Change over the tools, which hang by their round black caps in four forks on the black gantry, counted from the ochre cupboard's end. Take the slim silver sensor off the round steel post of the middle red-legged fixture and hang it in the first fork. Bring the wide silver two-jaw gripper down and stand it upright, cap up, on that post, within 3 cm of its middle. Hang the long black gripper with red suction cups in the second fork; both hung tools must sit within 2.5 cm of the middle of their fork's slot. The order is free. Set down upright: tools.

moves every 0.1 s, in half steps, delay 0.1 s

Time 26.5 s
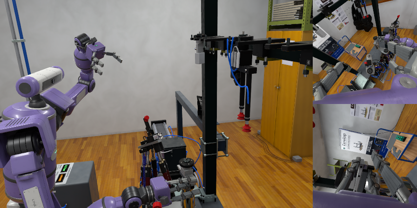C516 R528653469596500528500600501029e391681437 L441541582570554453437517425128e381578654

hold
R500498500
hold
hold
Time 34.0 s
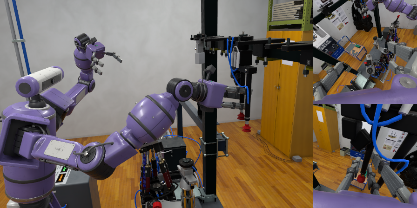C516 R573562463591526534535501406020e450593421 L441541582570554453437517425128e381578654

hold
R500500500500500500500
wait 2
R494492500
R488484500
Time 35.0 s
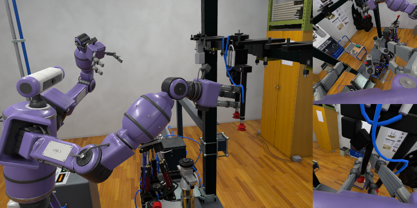C516 R568561463591526533534500406015e447594417 L441541582570554453436517425128e381578654

R444494497
R444498497
R434496494
R422494496
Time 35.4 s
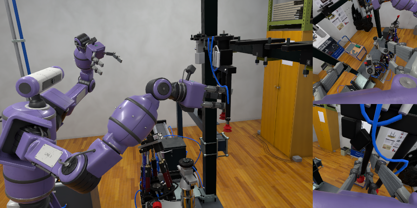C516 R555561461591525533534500406015e440595408 L441541582570554453436517425128e382578654

R417492520
R425494550
R450496581
R473496599
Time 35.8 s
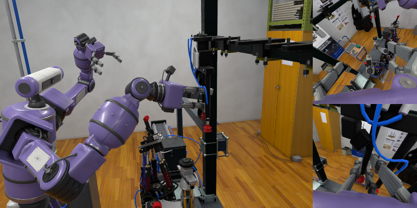C516 R538560465591525533534501406015e432595400 L440541582570554453436517425128e381578654

R485496608
R487494606
R485492604
R485494604
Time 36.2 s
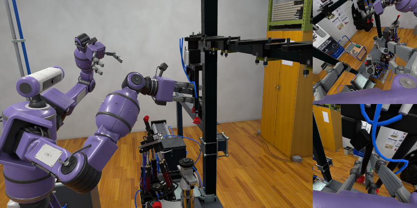C516 R534561488591527533534501406015e442595410 L441541582570554454437517425128e381578654

R487496606
R487498606
R487496606
R487496604
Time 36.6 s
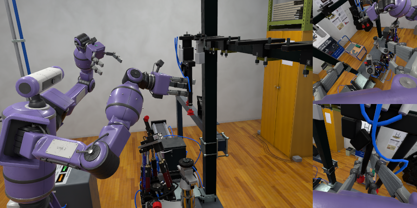C516 R532560511591526533534501406015e453594426 L441541582570554454437517425128e381578654

R487496602
R491496598500500498500
R508496586
R526498567
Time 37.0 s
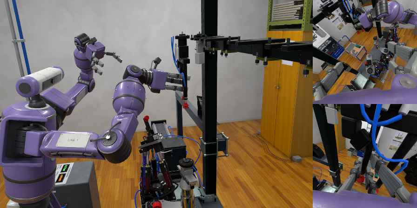C516 R530560534591526533534500406015e461591445 L441541582570554454437517425128e381578654

R541498541
R546496519
R532496505
R516496498
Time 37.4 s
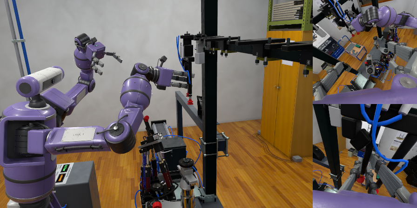C516 R538560545591527533534500406015e464589456 L441541582570554454437517425128e381578654

R506496498
hold
R498496498
hold
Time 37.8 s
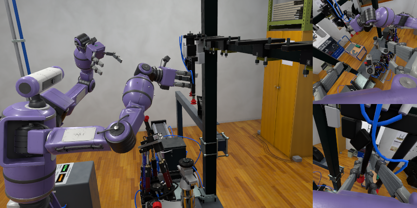C516 R540560545591526533534500406015e464590457 L441541582570554453437517425128e381578654

hold
hold
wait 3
R496496500
hold
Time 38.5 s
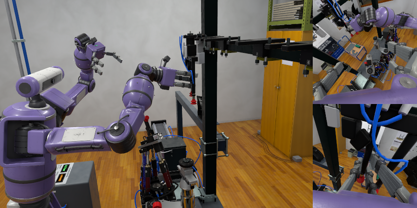C516 R540560545591526533534500406015e464590456 L441541582570554453437517425128e381578654

hold
hold
R518496500
R536496503
R540496503
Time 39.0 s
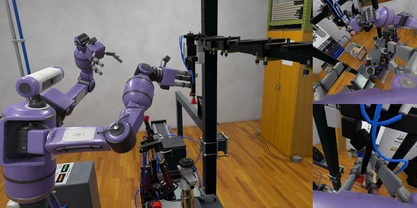C516 R542560545591526533534500406015e464590457 L441541582570554453437517425128e381578654

R538494505
R534494505
R530496503
R530496503
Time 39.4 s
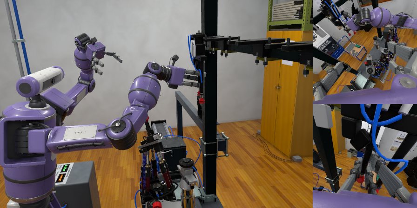C516 R551560546591526533534500406015e464588461 L441541582570554454437517425128e381578654

R532496503
R534496505
R532496505
R524498503
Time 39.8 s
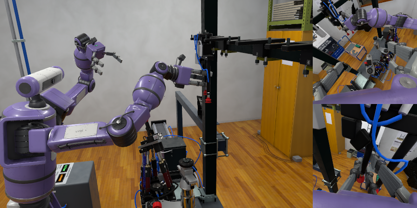C516 R559560547591526533534500406015e465587465 L441541582570554454437517425128e381578654

R514502500
R506506500
R500508500
R498506500
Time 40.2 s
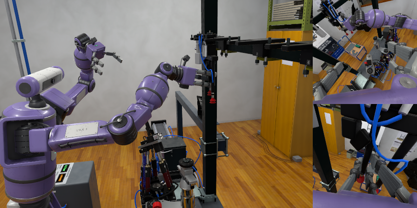C516 R563562547591526533534500406015e465587467 L441541582570554453437517425128e381578654

hold
hold
R498496500
hold
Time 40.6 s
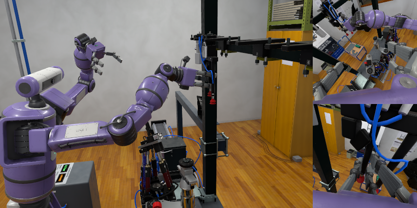C516 R563562547591526533534500406015e465588467 L441541582570554453437517425128e381578654

hold
hold
R498498500500500500522
hold
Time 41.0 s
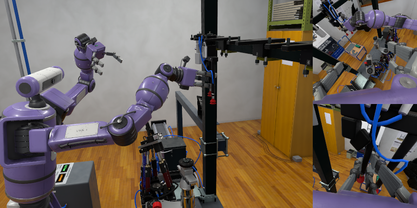C516 R563562547591526533534500406015e465588467 L441541582570554453437517425128e382578654

hold
hold
hold
hold
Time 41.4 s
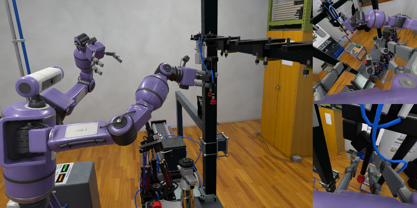C516 R563562547591525533534500406038e465587467 L441541582570554453437517425128e381578654

R494502498
R474502491
R454502483
R443500478
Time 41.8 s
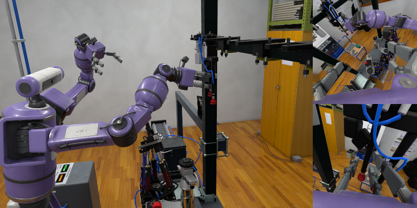C516 R561563547591526533534500406038e465589465 L441541582570554453436517425128e382579654

R437500472
R437502468498500504500
R441506456496500508500
R444510438496500514500
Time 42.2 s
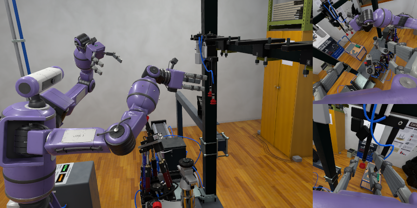C516 R547563541591526533534500406038e464592454 L441541582570554453436517425128e382579654

R444516421493500520500
R444516411491500522500
R446518407491500524500
R448520409491500524500
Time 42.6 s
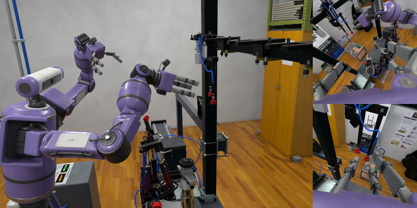C516 R535566524587538532534500406038e459591440 L441541582570554453436517425128e382579654

R452518417491500522500
R458514429491500520500
R467510447494500516500
R481506467496500510500
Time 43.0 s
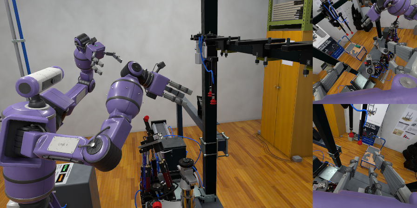C516 R524570506580553529534500406038e453589426 L441541582570554453436517425128e382579654

R492504484498500506500
R496502492
hold
hold
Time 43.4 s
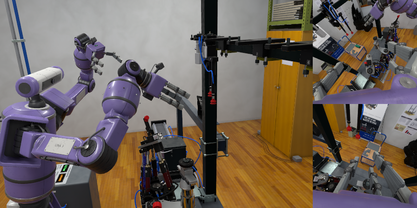C516 R521571501577557528534500406038e451589423 L441541582570554453436517425128e382578654

hold
R500500500
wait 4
R502500500
hold
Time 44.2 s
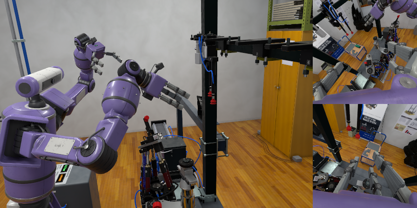C516 R521571501577557528534500406038e451589423 L441541582570554453437517425128e381578654

hold
hold
hold
hold
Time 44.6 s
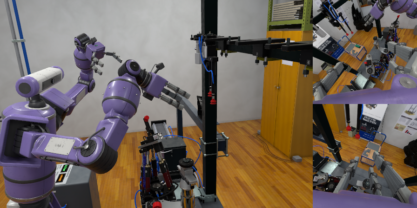C516 R522571501577557528534500406038e451589423 L441541582570554453437517425128e381578654

hold
hold
hold
hold
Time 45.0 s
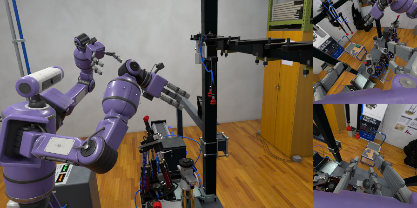C516 R522571501577557528534500406038e451589423 L441541582570554453437517425128e381578654

done
